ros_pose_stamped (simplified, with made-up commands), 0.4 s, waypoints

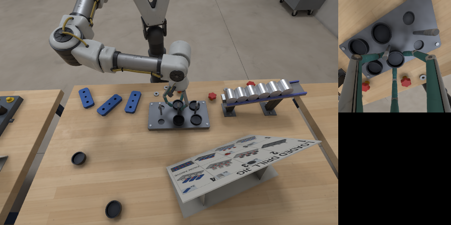R 477 0 51, 0 1 -100, -95 -30 0, 50, tips 0 -29 198, 29 17 199, -28 16 199. Base. Camera 907 -147 679, -53 12 -84, 26 96 -3
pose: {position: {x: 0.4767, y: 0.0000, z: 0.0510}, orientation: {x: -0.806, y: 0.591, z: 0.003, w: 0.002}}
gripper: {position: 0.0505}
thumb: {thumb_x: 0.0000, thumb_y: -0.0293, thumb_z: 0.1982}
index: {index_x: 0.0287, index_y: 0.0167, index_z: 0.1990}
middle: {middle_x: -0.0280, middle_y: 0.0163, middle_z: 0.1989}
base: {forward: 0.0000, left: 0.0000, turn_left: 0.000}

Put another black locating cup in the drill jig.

pose: {position: {x: 0.4751, y: 0.0020, z: 0.0375}, orientation: {x: -0.803, y: 0.596, z: 0.004, w: 0.000}}
gripper: {position: 0.0348}
thumb: {thumb_x: 0.0000, thumb_y: -0.0191, thumb_z: 0.1960}
index: {index_x: 0.0088, index_y: 0.0084, index_z: 0.1940}
middle: {middle_x: -0.0091, middle_y: 0.0089, middle_z: 0.1939}
base: {forward: 0.0002, left: 0.0006, turn_left: 0.001}
